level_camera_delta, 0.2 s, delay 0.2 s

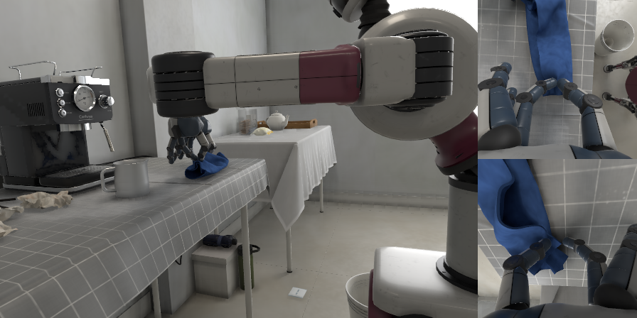R -138 176 1159, 7 100 -4, -92 8 39, 18, tips 0 -19 144, 23 103 129, 0 16 147, -23 103 129. L -126 135 949, 17 86 47, 91 4 -40, 0, tips 0 9 146, 23 -78 145, 0 -8 147, -23 -78 145. Camera 948, -1 16 99, 100 5 0

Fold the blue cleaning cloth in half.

R505500498500500500487t500506501i500500500m500492500r500500500 L500500500t500472483i500500500m500540473r500500500
